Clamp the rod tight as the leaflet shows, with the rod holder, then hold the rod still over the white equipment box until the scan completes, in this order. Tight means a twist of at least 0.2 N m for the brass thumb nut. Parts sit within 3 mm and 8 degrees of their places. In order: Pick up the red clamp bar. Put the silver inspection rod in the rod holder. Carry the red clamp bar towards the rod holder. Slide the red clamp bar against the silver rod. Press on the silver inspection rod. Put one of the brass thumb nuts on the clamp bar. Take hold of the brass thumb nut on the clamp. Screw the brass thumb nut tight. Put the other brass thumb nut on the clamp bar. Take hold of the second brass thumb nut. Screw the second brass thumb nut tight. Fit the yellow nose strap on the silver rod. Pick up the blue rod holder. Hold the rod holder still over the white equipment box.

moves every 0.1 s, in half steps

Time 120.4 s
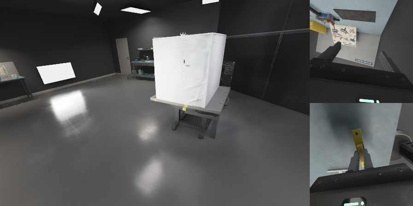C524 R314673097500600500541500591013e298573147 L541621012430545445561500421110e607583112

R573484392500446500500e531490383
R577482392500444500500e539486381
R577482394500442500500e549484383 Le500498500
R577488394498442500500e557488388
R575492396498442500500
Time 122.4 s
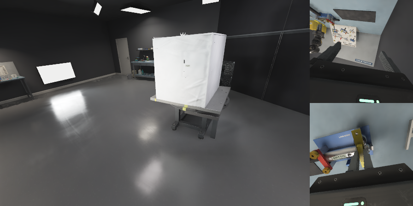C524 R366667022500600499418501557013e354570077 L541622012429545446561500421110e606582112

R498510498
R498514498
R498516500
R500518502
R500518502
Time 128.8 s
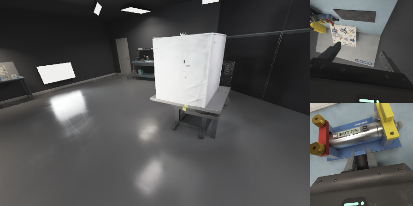C524 R389683025460571443418499557028e374590073 L541622012429545446561500421110e606582112

R498444498
R504426500
R504412498e506434492
R502410498e516414490
R500418498e522412495
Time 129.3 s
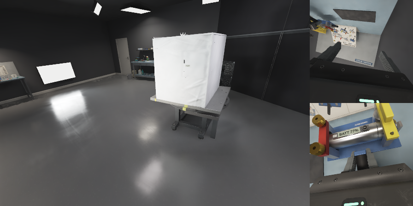C524 R389665025460571443418499557028e373576071 L541622012429545446561500421110e606582112

R500430498e524422497
R500448498e518450499
R498464498e510472500
R500480500e508490498
Re508494498
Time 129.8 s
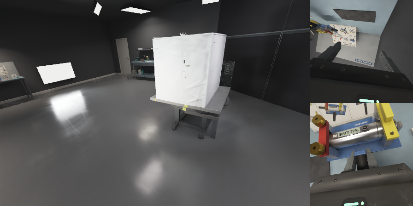C524 R389657025459571443418499557028e375565071 L541621012429545446561500421110e607583112

hold
hold
R500492502494500504500
R500492502492500504500
hold
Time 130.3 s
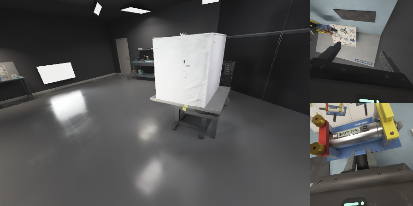C524 R389657025459570441418499557028e376565071 L541622012429545446561500421110e606582112

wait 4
R500492502
hold
hold
R500492502494500502500 B500500499
B500500496
B500500492
B500500488
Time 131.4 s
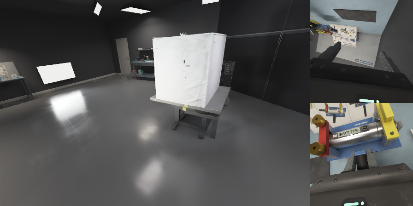C524 R388657025459569441418500557028e375565072 L540622011429545446561500420110e606582110

R500492502 B500500484
B500500479
R500492502 L498498502 B500500475
B500500471
B500500467
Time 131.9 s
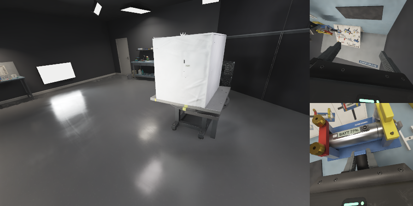C524 R377657032454569445423500564028e368565079 L528622005425545452554500416110e602582098

B500500464
B500500461
B500500456
R500492504 L500498502 B500500452
B500500449
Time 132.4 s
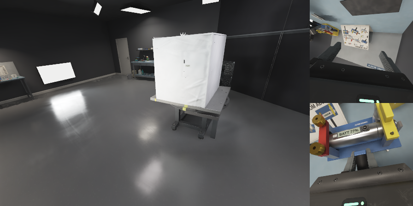C524 R359657046446570453434500575028e357565094 L503622000418545465540500408110e591582077

B500500446
B500500443
B500500439
L500500502 B500500436
R500494502 B500500434
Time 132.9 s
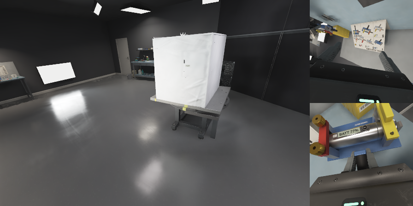C524 R337657070437570466452500588028e346565117 L468622000413545483519500402110e571582050

B500500430
B500500428
B500500425
B500500424
B500500422
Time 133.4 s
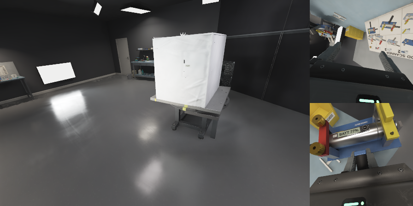C524 R319657106430570484477500597028e340565149 L422622000411545507492500400110e538582023

R502492502 B500500420
B500500418
B500500417
B500500415
B500500414
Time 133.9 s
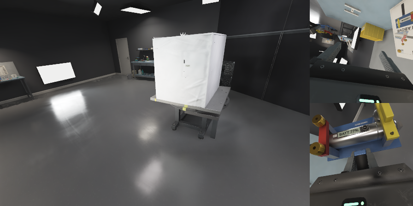C524 R310657151428570506508500600028e344565185 L375622012418545534462500407110e494582005

L502498502 B500500412
B500500413
B500500412
B500500411
B500500410
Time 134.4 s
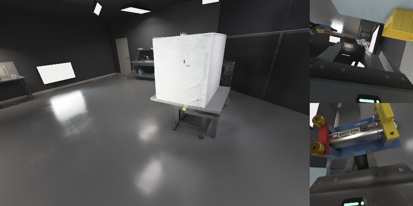C524 R317657200434570529540499592028e360565221 L332622048433545559434500425110e443582002

B500500412
B500500412
B500500413
B500500412
B500500414
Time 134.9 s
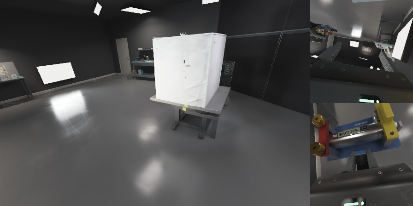C524 R339657244447570549568500574028e387565250 L304622095456545577413500451110e394582015

B500500415
B500500415
B500500417
B500500419
B500500421
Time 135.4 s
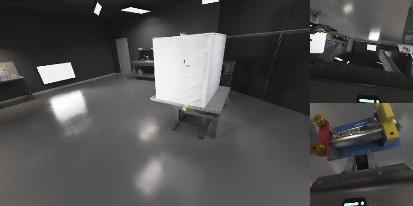C524 R372657276465570563587500549028e419565268 L293622145482545587402500480110e354582042

B500500422
B500500425
B500500427
L502498496 B500500430
B500500433
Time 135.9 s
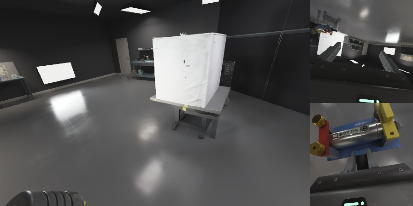C524 R409657296484570570597500523028e452565274 L297622192507545589400500508110e326582076

B500500435
L502498496 B500500438
B500500441
B500500444
L500498496 B500500446
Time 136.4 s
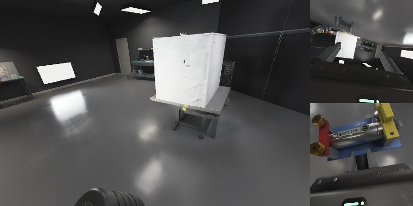C524 R442657303500570572600500500028e479565273 L309622228527545585405500530110e312582108

B500500451
R498492496 B500500454
B500500458
L500498496 B500500462
B500500466
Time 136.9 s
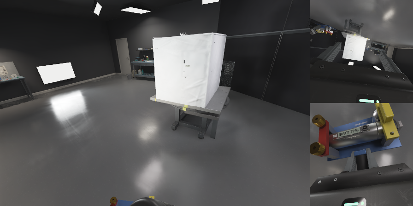C524 R467657304512570571599500483028e498565267 L323622251541545579411500546110e306582133

B500500469
B500500473
R498492498 B500500477
L498500496 B500500481
L498500494 B500500486
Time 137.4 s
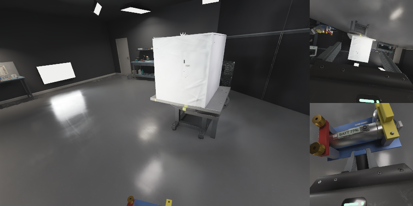C524 R481657302519570569597500474028e509565263 L333622264548545575416500554110e304582148

R498492498 B500500490
B500500494
hold
hold
hold
R500494496
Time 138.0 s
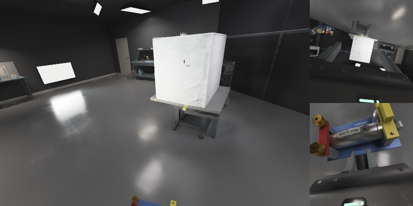C524 R484657302520570569596500472028e511565262 L335622266550545574417500556110e304582151

B502500500
B506500500
R500492500 B509500500
B512500500
B516500499
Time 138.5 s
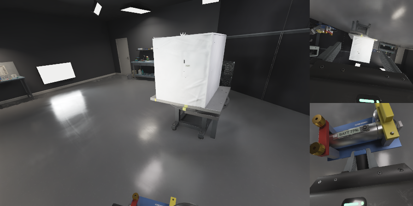C524 R484657306520569569596500472028e511565265 L335622270550545574417500556110e305582154

B520500499
B524500499
B527500499
B529500499
B533500499
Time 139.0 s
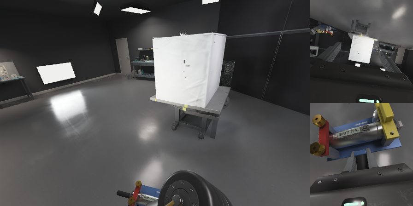C524 R486657320521570569596500472028e512565278 L337622285550545574417500556110e306582168

B536500499
B539500499
B542500499
B545500499
B548500498
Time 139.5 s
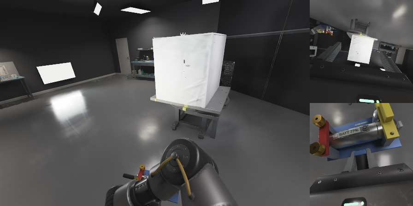C524 R488657342521569569596500471028e514565300 L339622307550545574417500556110e307582190

B551500498
B554500498
B556500498
B558500498
B561500498
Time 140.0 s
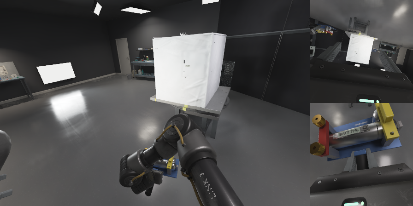C524 R491657372521569569596500471028e517565329 L342622338551545573418500557110e310582220

B563500498
B565500498
B566500498
B569500498
B570500498
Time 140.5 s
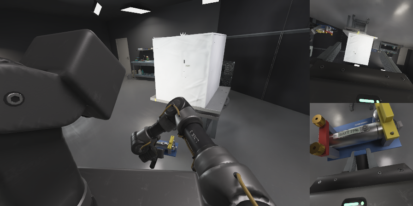C524 R495657407522569569595500470028e521565363 L346622374551545573418500558110e313582256

B571500498
B573500498
B575500497
B575500497
B575500497
